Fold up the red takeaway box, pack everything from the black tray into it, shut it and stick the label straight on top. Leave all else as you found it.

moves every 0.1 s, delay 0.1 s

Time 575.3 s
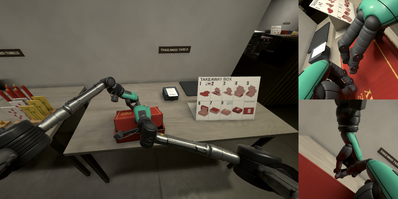C539 R486608348489585551483447583088t515495624i524598626m507598625r490540566l479539560e579587281 L476614368500600500406500466000t515446619i524449623m505457618r490460566l479461559e416566287 E495535

R500506501 L500505501
R500506501 L500505500
R500506500 L500505500
R500506500 L499505500
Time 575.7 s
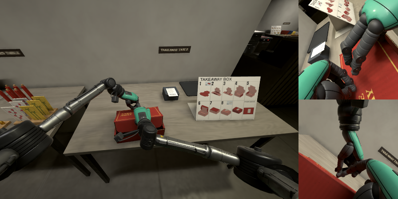C539 R486610347489585551483447583087t515495624i524598626m507598625r490540566l479539560e579588280 L476615368500600500406500466000t515446619i524449623m505457618r490460566l479461559e417566287 E495535

R500506500 L499505501
R500506500 L499505501
R500507500 L500505500
R500506500e501498501 L500505500
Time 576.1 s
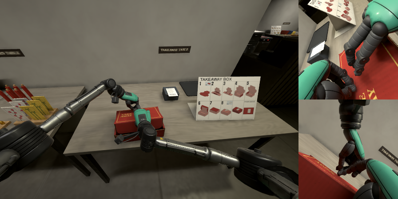C539 R486613347489585552483447583087t515496624i524598626m507598625r490540566l479539560e578589279 L476616368500600500406500466000t515446619i524449623m505457618r490460566l479461559e417567287 E495535

hold
R500501501t500504500 L500503500
hold
Rt500503501
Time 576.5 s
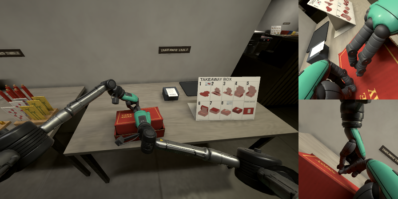C539 R486615346489585552483447583087t515496624i524598626m507598625r490540566l479539560e579589280 L476617368500600500406500466000t515446619i524449623m505457618r490460566l479461559e417567287 E495535

Rt500503501
R500498500 L500503500
R500498498 L500503500
R500498496 L499504500
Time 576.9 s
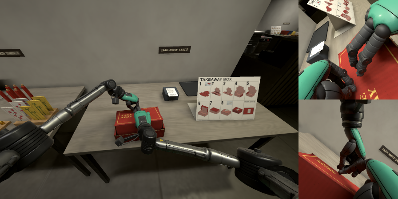C539 R486615346489585552483447583088t515495624i524598626m507598625r490540566l479539560e579589279 L476617368500600500406500466000t515446619i524449623m505457618r490460566l479461559e417567287 E495535

R501498496 L499505500
R501497494498500499500
R501497491495500499500 L499506499
R501495489494499499500t500499500 L499507499
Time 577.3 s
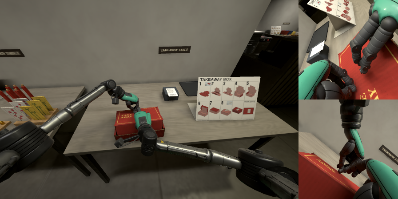C539 R486614343490587549482450585084t515498625i524598626m507598625r490540566l479539560e579589279 L476617368500600500406500466000t515446619i524449623m505457618r490460566l479461559e417567287 E495535

R502496489494500498500t500497499 L500507499
R502498490493500498500 L500506499
R503501492491500498500
R504502493490500498500t500499500 L499506500
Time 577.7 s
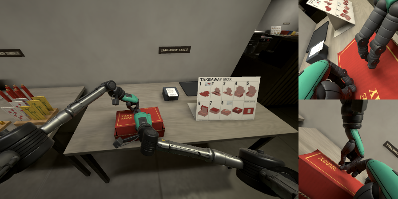C539 R487613338492592539481460590087t515496624i524598626m507598625r490540566l479539560e580589279 L476618368500600500406500466000t515447619i524450623m505457618r490460566l479461559e417568287 E495535

R503502493490500498500
R503502493490500498500 L499506500
R502502493491500498500
R501504495494500498500
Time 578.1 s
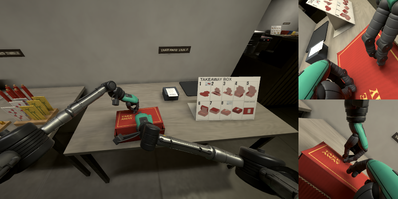C539 R489614334494597525480474594088t515495624i524598626m507598625r490540566l479539560e580588280 L476619368500600500406500466000t515447619i524450623m505457618r490460566l479461559e417568287 E495535

R500506498497500499500
R500506499498500499500
R500506499498500500500 L499505500
R500506499498500500500
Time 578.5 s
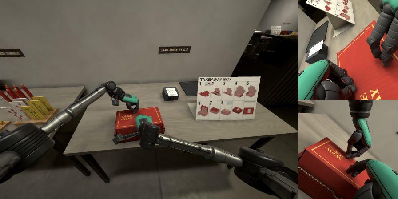C539 R489617333496597522480477595088t515495624i524598626m507598625r490540566l479539560e579588280 L476619368500600500406500466000t515447619i524449623m505457618r490460566l479461559e417568287 E495535

R500506499
R500506499499500499500e501498501
R501506499498500499500 Li500495502
R501506499i500500499
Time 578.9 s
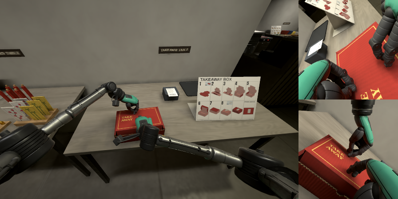C539 R489619332496598520480479596088t515495624i524598626m507598625r490540566l479539560e579589279 L476620367500600500406500466000t516446619i524448624m505457618r490460566l479461559e417568287 E495535

R501507499498500500500
R501506499498500500500m499500501
R501505499498500499500
R501506499i500500501 L500500500
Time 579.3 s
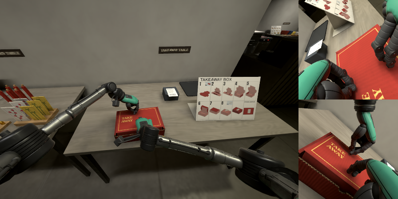C539 R489621332496598518480481596089t515495624i524598625m507599625r490540566l479539560e580589279 L476620367500600500406500466000t516447619i524448624m505457618r490460566l479461559e418568287 E495535

R500506499499500500500
R501506500m499498500
R501505500
R500505500m500497500
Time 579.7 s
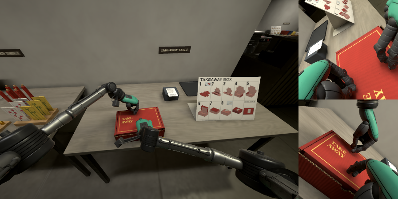C539 R490624331496598517479482596089t515495624i524598626m506600625r490540566l479539560e580589278 L476620367500600500406500466000t516447619i524448624m505457618r490460566l479461559e418568286 E495535

R500505500
hold
Rm500497501
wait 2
L500494500t499518505i500495501m501485507
